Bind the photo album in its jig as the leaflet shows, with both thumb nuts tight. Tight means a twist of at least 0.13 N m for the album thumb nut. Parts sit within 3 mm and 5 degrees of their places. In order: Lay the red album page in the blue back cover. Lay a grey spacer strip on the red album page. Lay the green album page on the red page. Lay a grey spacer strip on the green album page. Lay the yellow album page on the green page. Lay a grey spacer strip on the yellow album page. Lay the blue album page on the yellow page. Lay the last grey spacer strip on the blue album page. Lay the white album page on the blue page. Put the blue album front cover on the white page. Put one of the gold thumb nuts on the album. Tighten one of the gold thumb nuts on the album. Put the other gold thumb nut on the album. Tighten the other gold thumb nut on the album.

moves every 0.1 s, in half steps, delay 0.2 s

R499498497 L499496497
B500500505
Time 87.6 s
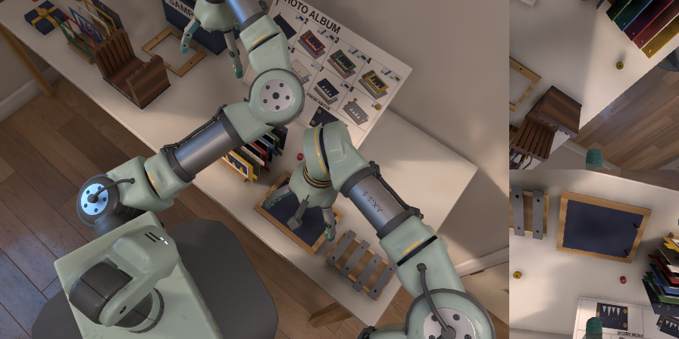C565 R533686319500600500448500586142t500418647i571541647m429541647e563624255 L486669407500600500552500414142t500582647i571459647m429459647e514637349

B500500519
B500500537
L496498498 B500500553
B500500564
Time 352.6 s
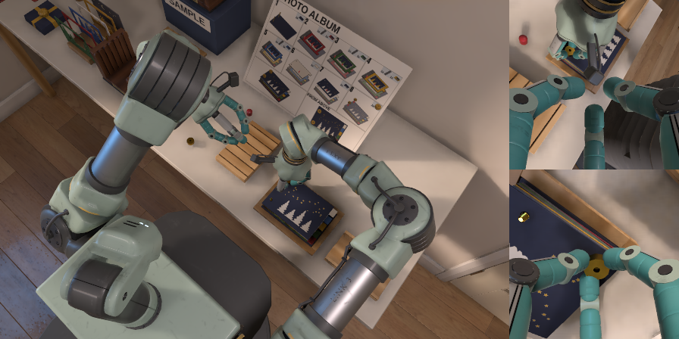C565 R529734352499600501555500584014t500487646i514509647m485504645e566649297 L497689361566567465526437427019t500518647i515491647m485491647e475602332

hold
Rt501515492i477488486m521495489
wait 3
Rt500510495i484491491m514496493 L492496499
R498494499t500502499i496498499m503499499 L484494502
R498490499t500499500i501501500m499501500 L468488504
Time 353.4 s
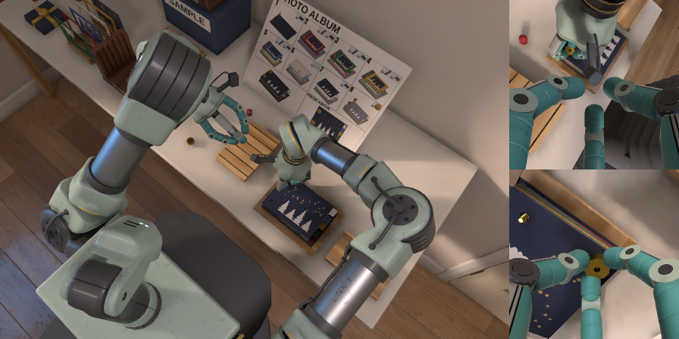C565 R529734352499600501555500583014t500487646i515509647m486505645e566649297 L497689361566567465526437427019t500518647i515491647m485491647e475602332

R498488499 L454486507
R498486499t500499499i500501499m499501499 L440480510
R498486499501498498500t500498499i502501499m499501499 L428478512
R499484497501496498500t500490500i507504500m493506500 L419476514e456486529
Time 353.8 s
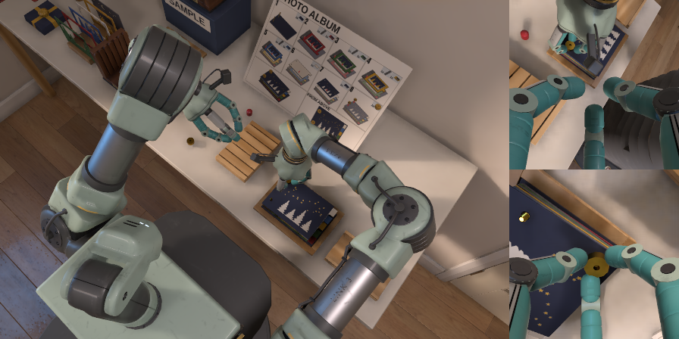C565 R529732353499600501555500583019t500484646i516510647m483506646e566649297 L491687362566567466526437427019t500518647i515491647m485491647e470599334

R499480497500494500500t500488501i508504500m492507501 L414474515
R499476497500492500500 L411474516e459492531
R501470498500490500500m497504501 L412472514
R499468497500490500500 L415472513
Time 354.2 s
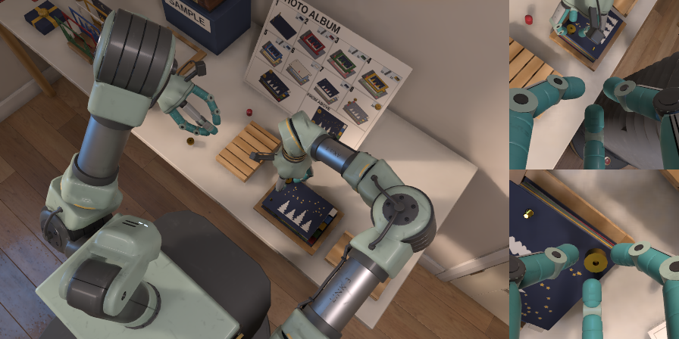C565 R529730353500600501553499585036t500474646i523514647m477512646e565647297 L478684365566567466526437427019t500518647i515491647m485491647e462596338

R499468497500490500500 L419474512
R499470497498490499500 L428478512
R501472498499492497500 L438482509e464496520
R501478498499494497500 L454484507
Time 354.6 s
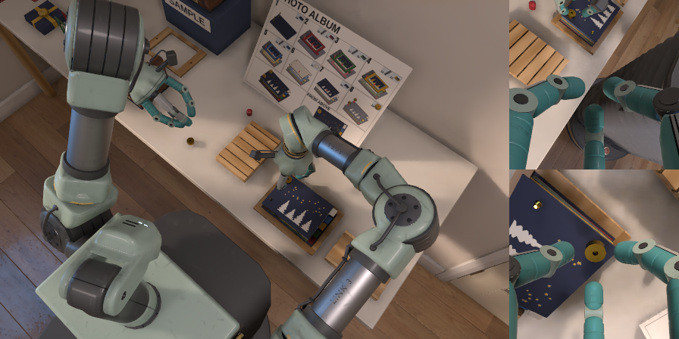C565 R529725353500600501548499588039t500472647i524514647m476513647e565644296 L464680367566567466526437427019t500518647i515491647m485491647e452594342

R501484498500496500500 L468488504e497506514
hold
R502494496 L493494497
hold
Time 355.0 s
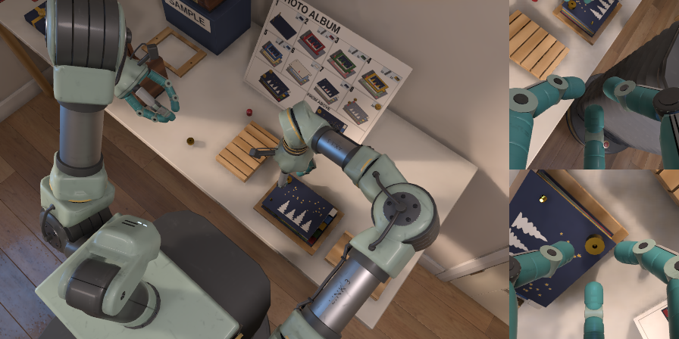C565 R529722353500600500545500589039t500472647i524514647m476513647e564642296 L458678369566567465526437427019t500518647i515491647m485491647e449593343

hold
hold
hold
hold
L502498496
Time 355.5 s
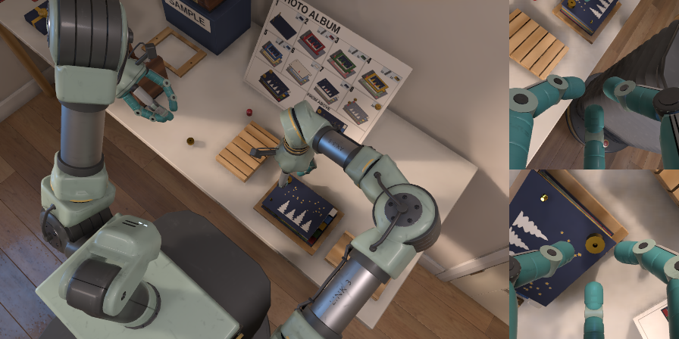C565 R529722353500600500545500589039t500472647i524514647m476513647e564642295 L458678369566567465526437427019t500518647i515491647m485491647e449593343

L503498497
hold
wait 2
B500501500
L500496496 B500507500
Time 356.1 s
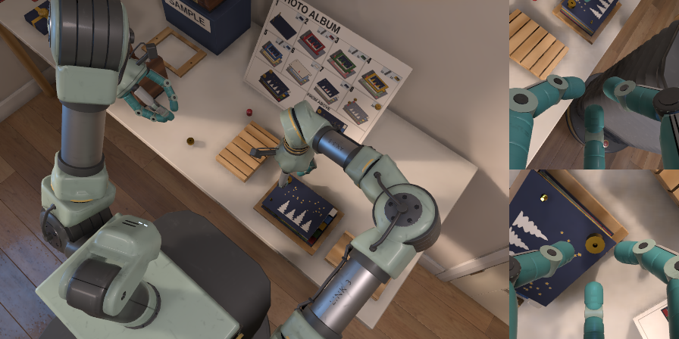C565 R529722353500600500545500589039t500472647i524514647m476513647e564642295 L458678369566567465526437427019t500518647i515491647m485491647e449594343

B500518500
B500532500
B500544500
B500553500
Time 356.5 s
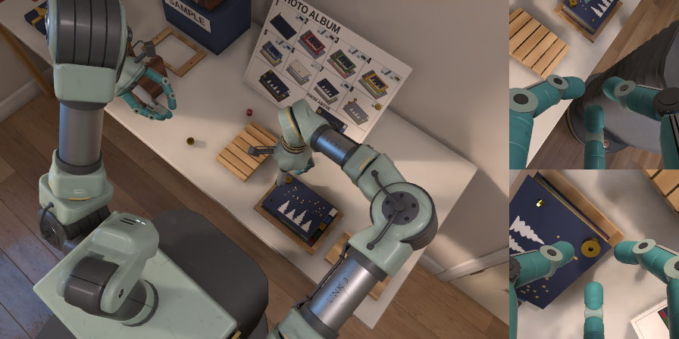C565 R526722356500600501545500589039t500472647i524514647m476513647e559642300 L455677371566567466526437427019t500518647i515491647m485491647e444593347

B500559499
B500561499
B500559499
B500553500
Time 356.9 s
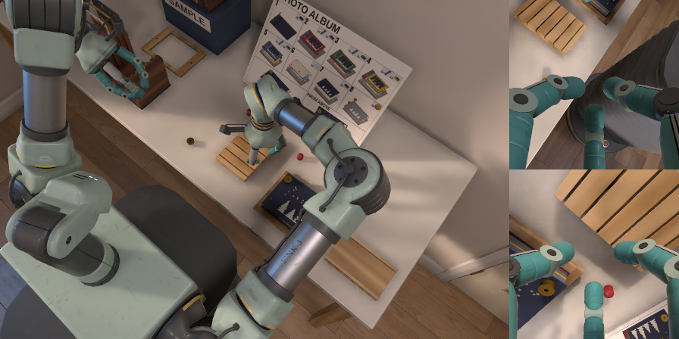C565 R507722372500600500545500589039t500472647i524514647m476513647e542642315 L435678388566567465526437427019t500518647i515491647m485491647e427593363

B500545500
B500534500
L505496493 B500520500
hold
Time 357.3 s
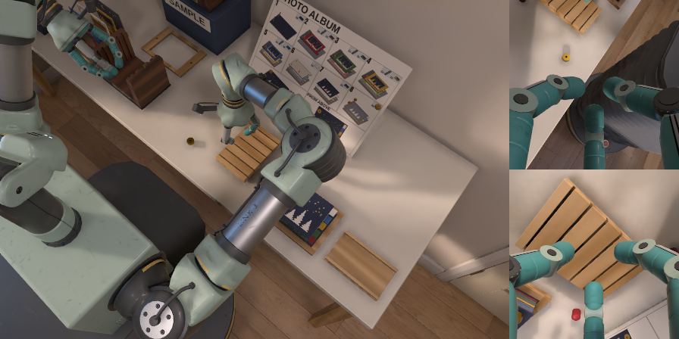C565 R492722385501600500546500589039t500472647i524514647m476514647e528642327 L421678401566566465525436427019t500518647i515491647m485491647e413593374

hold
hold
hold
hold
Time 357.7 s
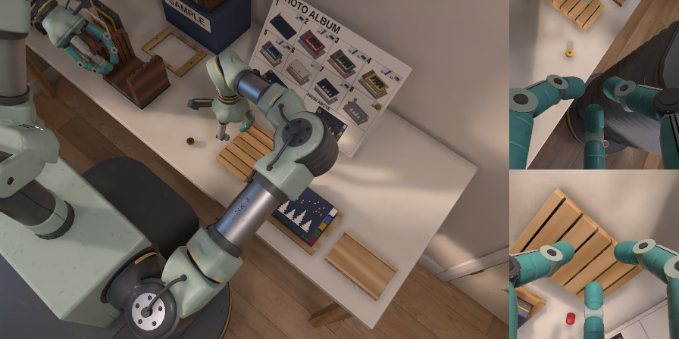C565 R492722385500600500546500589039t500472647i524514647m476514647e527642328 L421677401566567465526437427019t500518647i515491647m485491647e412593375

hold
hold
hold
hold
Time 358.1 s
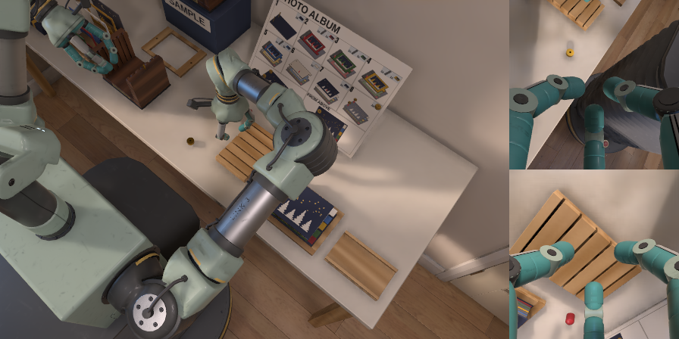C565 R491722386500600500546500589039t500472647i524514647m476514647e526642328 L420678402566567465525436427019t500518647i515491647m485491647e411594376

R481498499
R460500503
R439502505
R435504506
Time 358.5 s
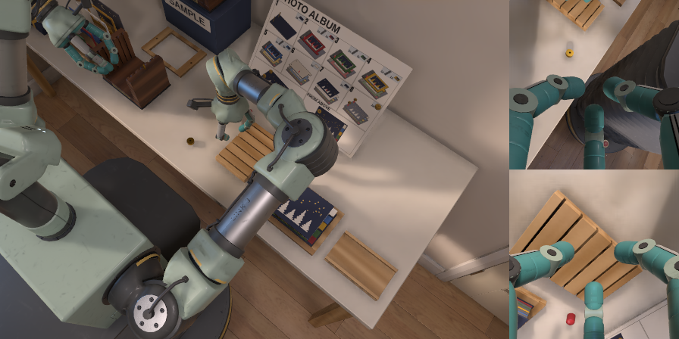C565 R489722386500600500545500589039t500472647i524514647m476514647e525642329 L420678401566567465526437427019t500518647i515491647m485491647e411593376

R436504504 L499498497
R440506504
R443510502
R444512501
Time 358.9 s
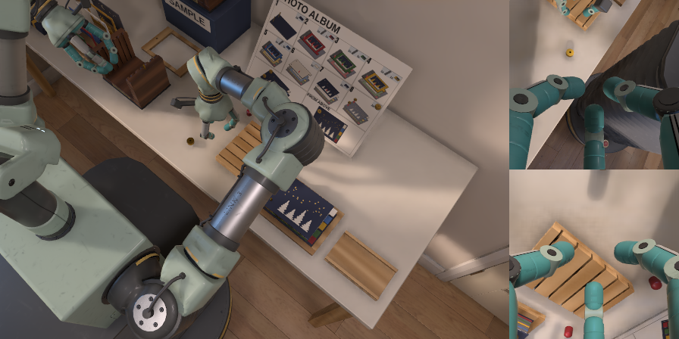C565 R479723387500600500546500589039t500472647i524514647m476514647e520642334 L420678401566567465526437427019t500518647i515491647m485491647e411594376

R445516501
R448516500
R454520501
R459520500
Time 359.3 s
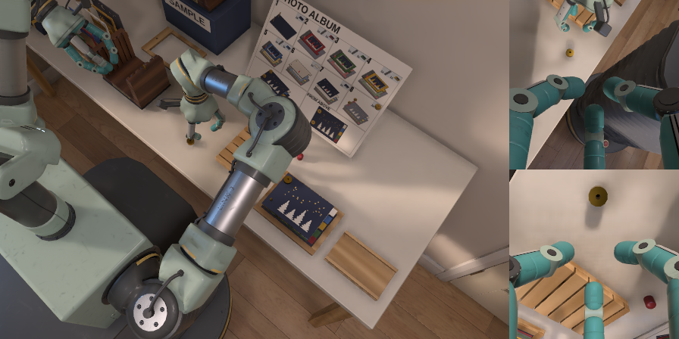C565 R470726388500600500546500589039t500472647i524514647m476514647e515644339 L420678401566567465526437427019t500518647i515491647m485491647e411594376

R464524498
R470526499
R479528498
R486526498
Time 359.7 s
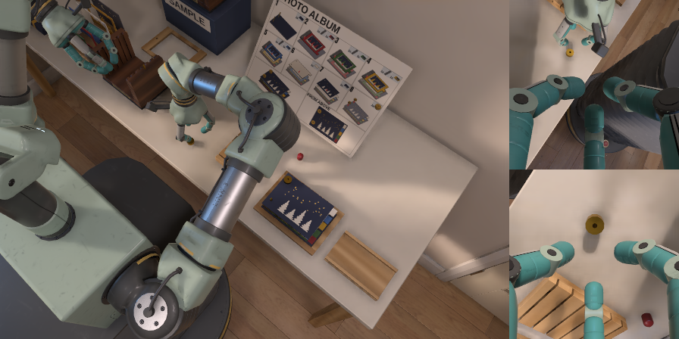C565 R464730388500600500546500589039t500472647i524514647m476514647e511647342 L420678401566567465526437427019t500518647i515491647m485491647e411594376

R492518499
hold
hold
hold
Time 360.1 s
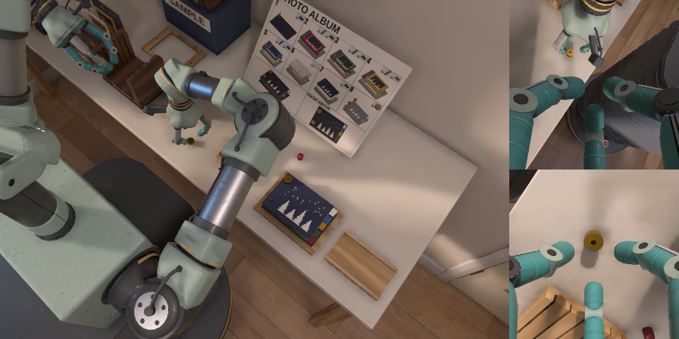C565 R462734388500600500546500589039t500472647i524514647m476514647e510650343 L420678401566567465526437427019t500518647i515491647m485491647e411594376

hold
R500500496
R500504496
R498508495
R497510497
R497510497
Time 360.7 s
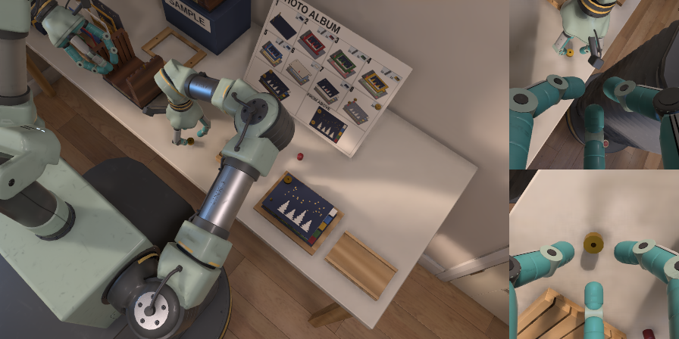C565 R462735388500600500546500589039t500472647i524514647m476514647e510650344 L420678401566567465526437427019t500518647i515491647m485491647e411594376

R497510497
R498512495
R498512495
R498512495
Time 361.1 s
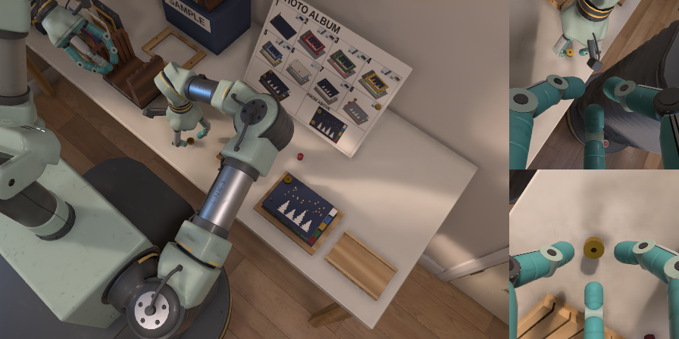C565 R461737388500600500546500589039t500472647i524514647m476514647e509652344 L420678401566567465526437427019t500518647i515491647m485491647e411594376

R498510495
R499510497
R501510498
R501512498
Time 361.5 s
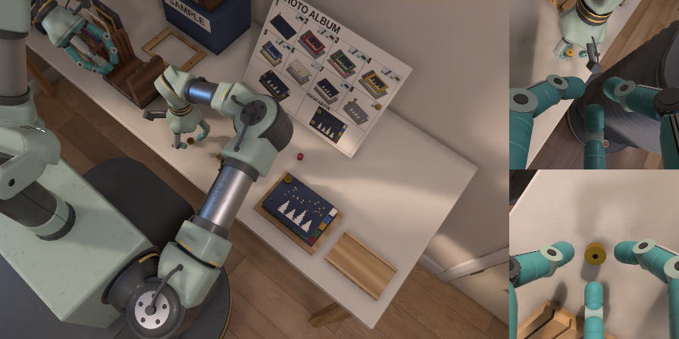C565 R461739388500600500545500589039t500472647i524514647m476514647e509653344 L420678401566567465526437427019t500518647i515491647m485491647e411594376

R501510498
R501510498
R501508498
R499508497
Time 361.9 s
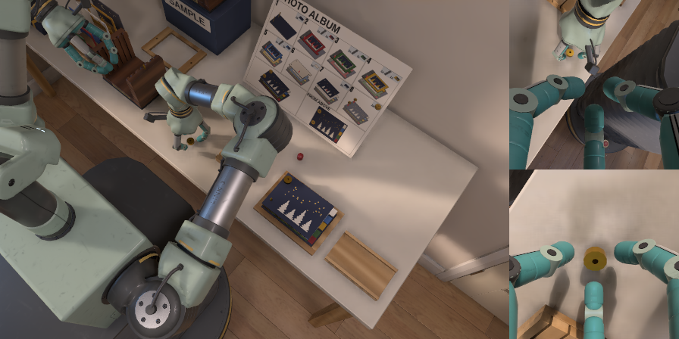C565 R461741388500600500546500589039t500472647i524514647m476514647e509654345 L420678401566567465526437427019t500518647i515491647m485491647e411594376

R499508497
R499506497
R502504496
R502504496
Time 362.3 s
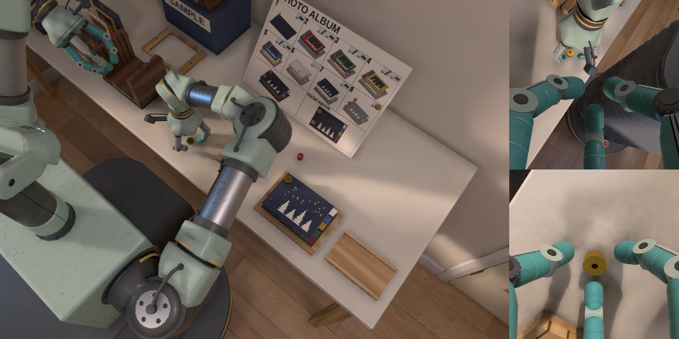C565 R461743388500600500546500589039t500472647i524514647m476514647e509656345 L420678401566567465526437427019t500518647i515491647m485491647e411594376

hold
R499502497
hold
hold
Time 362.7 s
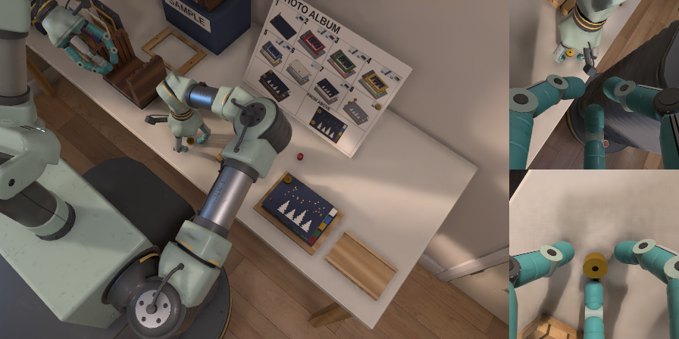C565 R461744388500600500546500589039t500472647i524514647m476513647e509656345 L420678401566567465526437427019t500518647i515491647m485491647e411594376

hold
Rt500505500i496497500m505498500
hold
Rt500505500i496497500m505498500
Rt500505500i496498500m505497500
Rt500505500i496498500m504497500
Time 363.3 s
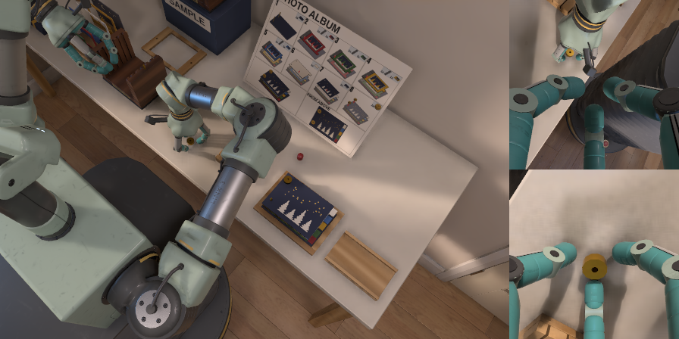C565 R461744388500600500546500589031t500476647i521512647m480512647e509656345 L420678401566567465526437427019t500518647i515491647m485491647e411594376

Rt500505500i496498500m504497500
Rt500505500i496498500m504497500
Rt500505500i496498500m505497500
Rt500505500i496498500
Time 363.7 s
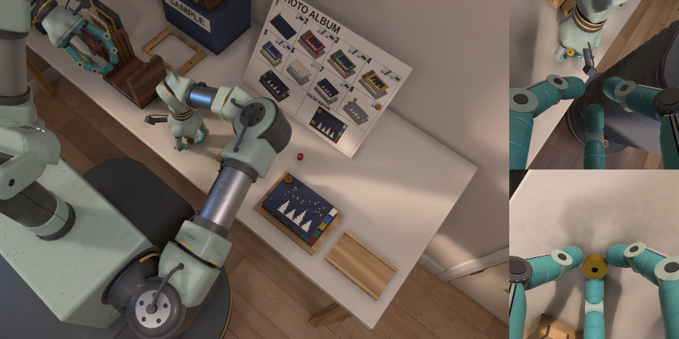C565 R461744388500600500546500589021t500482647i517510647m484509647e509656345 L420678401566567465526437427019t500518647i515491647m485491647e411594376

Rt500502499i498499499m503498499
Rt500506497i492495496m508495496
Rt500509494i487492492m513492492
Rt500511494i486492492m514492491
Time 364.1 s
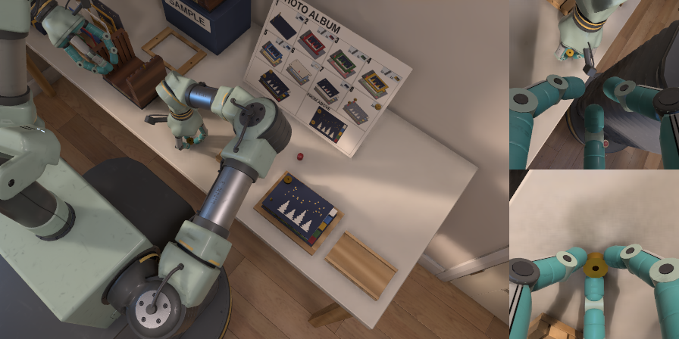C565 R461744388500600500546500589017t500484647i515509647m486508647e509656345 L420678401566567465526437427019t500518647i515491647m485491647e411594376

Rm513492492
Rm513493493
hold
hold
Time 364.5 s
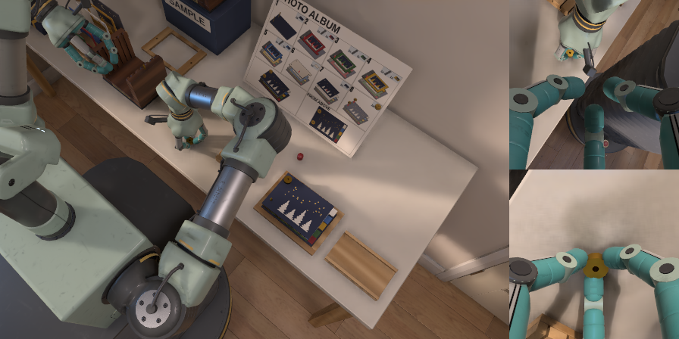C565 R461744388500600500546500589015t500485646i515508646m487507646e509656345 L420678401566567465526437427019t500518647i515491647m485491647e411594376

R501492498
R502486496
R500476496
R500470496
R505458493500498500500
